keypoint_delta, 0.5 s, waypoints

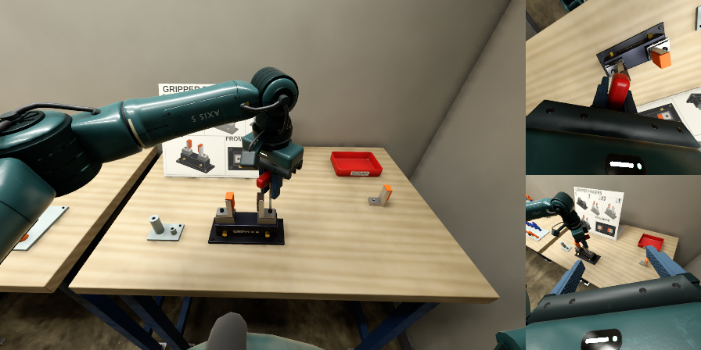R 304 87 191, -46 45 76, 82 -10 56, 110. L 16 317 340, 0 100 1, -78 -1 62, 17. Base. Head -8 39. Camera 469, 0 63 78, 100 0 0

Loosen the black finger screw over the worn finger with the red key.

R500500500 L503504500509500470489499530 B499500500 E499499
